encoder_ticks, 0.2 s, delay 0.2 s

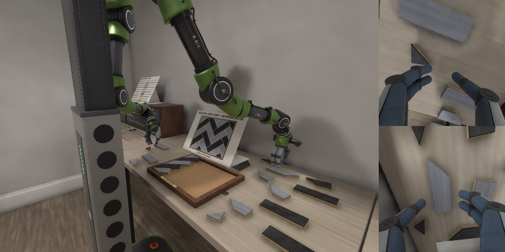R joints 18 22 53 17 -37 154, 619 -376 864, -1 0 -100, -100 3 1, 60, tips 0 -39 145, 12 39 146, -12 39 146. L joints 42 -21 101 35 -97 63, 270 311 865, 0 3 -100, 29 -96 -3, 36, tips 0 27 146, 12 -26 146, -12 -26 146. Torso joints 811. Base. Camera -252 -744 1235, 61 77 -21, 78 -62 -1
2254,2294,2647,2245,1627,3795,60,0,-39,145,12,39,146,-12,39,146,2525,1804,3195,2441,950,2768,36,0,27,146,12,-26,146,-12,-26,146,811,0,0,2048

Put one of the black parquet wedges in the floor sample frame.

2254,2294,2647,2245,1627,3795,60,0,-38,145,12,39,146,-12,38,146,2607,1802,3197,2472,1030,2877,36,0,28,145,12,-26,146,-12,-26,146,811,0,0,2048
